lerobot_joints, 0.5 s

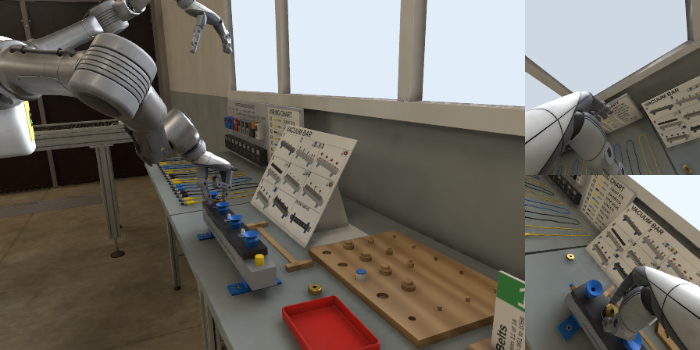R joints 46 82 -82 134 19 -53 84, 519 -308 98, 0 -1 -100, 99 13 0, 11, tips 16 32 134, 16 71 135, 7 48 68, -11 45 61. L joints 110 37 -67 71 -102 89 -123, 673 -30 506, 0 0 -100, -100 0 0, 104, tips 9 10 133, 25 -112 135, 6 -113 135, -11 -113 131. Torso joints 769. Camera 85 -1242 415, 51 82 -24, 84 -54 -5
{"right_j1.pos": 46.4, "right_j2.pos": 82.1, "right_j3.pos": -81.8, "right_j4.pos": 133.7, "right_j5.pos": 19.4, "right_j6.pos": -53.2, "right_j7.pos": 83.5, "right_grip.pos": 11, "right_thumb_x.pos": 15.5, "right_thumb_y.pos": 32.0, "right_thumb_z.pos": 133.9, "right_index_x.pos": 16.2, "right_index_y.pos": 70.6, "right_index_z.pos": 134.6, "right_middle_x.pos": 6.9, "right_middle_y.pos": 47.8, "right_middle_z.pos": 68.4, "right_ring_x.pos": -10.6, "right_ring_y.pos": 45.4, "right_ring_z.pos": 60.8, "left_j1.pos": 110.2, "left_j2.pos": 36.7, "left_j3.pos": -67.5, "left_j4.pos": 70.7, "left_j5.pos": -102.4, "left_j6.pos": 89.1, "left_j7.pos": -122.6, "left_grip.pos": 100, "left_thumb_x.pos": 8.8, "left_thumb_y.pos": 9.9, "left_thumb_z.pos": 133.1, "left_index_x.pos": 24.9, "left_index_y.pos": -112.5, "left_index_z.pos": 134.8, "left_middle_x.pos": 6.5, "left_middle_y.pos": -112.6, "left_middle_z.pos": 135.3, "left_ring_x.pos": -11.4, "left_ring_y.pos": -113.2, "left_ring_z.pos": 131.3, "t1.pos": 769.3}

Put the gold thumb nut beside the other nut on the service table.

{"right_j1.pos": 56.7, "right_j2.pos": 87.0, "right_j3.pos": -91.8, "right_j4.pos": 128.8, "right_j5.pos": 35.8, "right_j6.pos": -25.7, "right_j7.pos": 47.4, "right_grip.pos": 0, "right_thumb_x.pos": 15.6, "right_thumb_y.pos": 42.4, "right_thumb_z.pos": 130.9, "right_index_x.pos": 17.6, "right_index_y.pos": 61.4, "right_index_z.pos": 132.3, "right_middle_x.pos": 6.9, "right_middle_y.pos": 47.9, "right_middle_z.pos": 68.1, "right_ring_x.pos": -11.6, "right_ring_y.pos": 45.9, "right_ring_z.pos": 60.4, "left_j1.pos": 110.2, "left_j2.pos": 36.7, "left_j3.pos": -67.5, "left_j4.pos": 70.7, "left_j5.pos": -102.3, "left_j6.pos": 89.1, "left_j7.pos": -122.7, "left_grip.pos": 100, "left_thumb_x.pos": 8.8, "left_thumb_y.pos": 9.9, "left_thumb_z.pos": 133.1, "left_index_x.pos": 24.9, "left_index_y.pos": -112.5, "left_index_z.pos": 134.8, "left_middle_x.pos": 6.5, "left_middle_y.pos": -112.6, "left_middle_z.pos": 135.3, "left_ring_x.pos": -11.4, "left_ring_y.pos": -113.2, "left_ring_z.pos": 131.3, "t1.pos": 769.0}
